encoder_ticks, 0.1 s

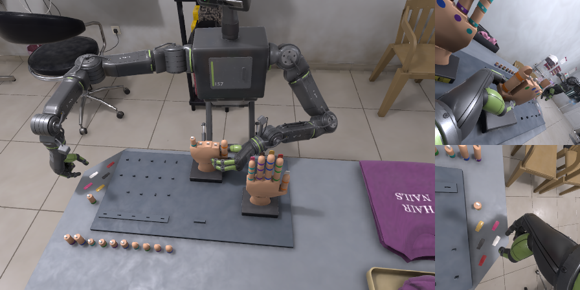R joints 110 75 -112 71 -88 84 -141, 429 -551 68, -37 36 -85, 61 -60 -52, 19, tips 15 23 124, 15 70 126, 6 43 71, -10 41 62, -22 40 55. L joints 28 35 -49 123 37 -25 93, 410 -58 103, -9 -98 -15, -100 9 -1, 22, tips 15 -29 124, 25 -66 125, 6 -65 125, -11 -43 56, -22 -41 51. Torso joints 330. Base. Camera 1028 -11 871, -66 -4 -75, -2 100 -4
3296,2901,772,2852,1046,3009,446,19,15,23,124,15,70,126,6,43,71,-10,41,62,-22,40,55,2361,2443,1486,3443,2471,1759,3101,22,15,-29,124,25,-66,125,6,-65,125,-11,-43,56,-22,-41,51,330,0,0,2048

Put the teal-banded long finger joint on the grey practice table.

3310,2891,783,2832,1044,3036,434,16,15,25,124,15,69,125,6,44,73,-10,40,65,-21,39,59,2360,2442,1483,3440,2470,1758,3099,7,16,-58,113,22,-49,120,6,-51,120,-11,-43,56,-22,-41,51,330,0,0,2048
